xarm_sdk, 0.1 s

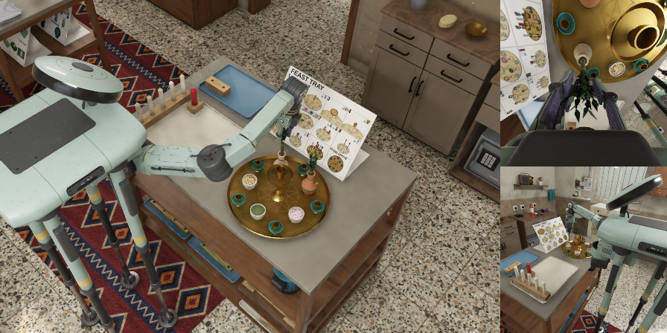R 684 -317 1020, -2 13 -99, -99 -15 0, 37. Base. Camera -315 -1086 2377, 46 43 -78, 69 -73 1
arm.set_servo_cartesian([684.2, -317.1, 1020.2, -179.8, 7.8, -81.6])
arm.set_gripper_position(259)
base.move(0.0, 0.0, 0.0)

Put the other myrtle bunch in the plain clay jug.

arm.set_servo_cartesian([684.2, -317.1, 1001.2, -179.8, 7.8, -81.6])
arm.set_gripper_position(189)
base.move(0.0, -0.1, 0.0)
